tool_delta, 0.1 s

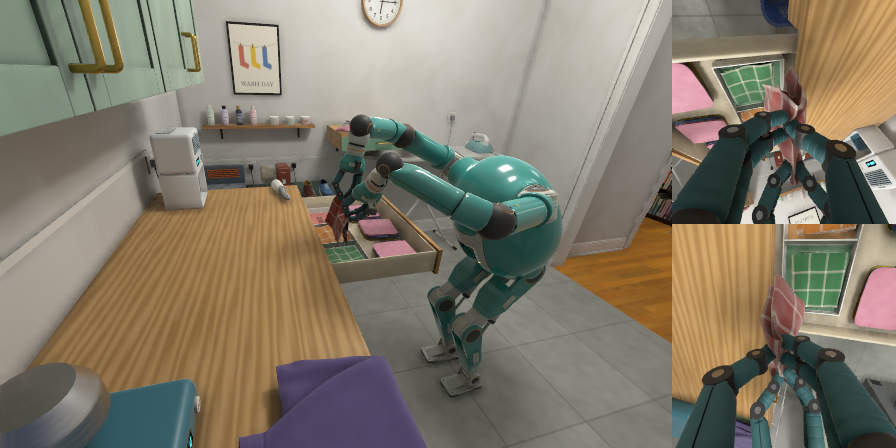R 41 374 963, -18 98 -11, 91 21 37, 0, tips 0 -15 145, 12 1 147, -12 2 146. L 61 407 894, -38 82 43, -92 -30 -24, 0, tips 0 10 146, 12 -4 146, -12 -2 147. Base. Camera 1433, 1 44 90, 100 -3 0

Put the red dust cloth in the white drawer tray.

R500500500t500519491i500486493m500487493 L500500500500500500501t500481490i500513494m500514493 B500500500
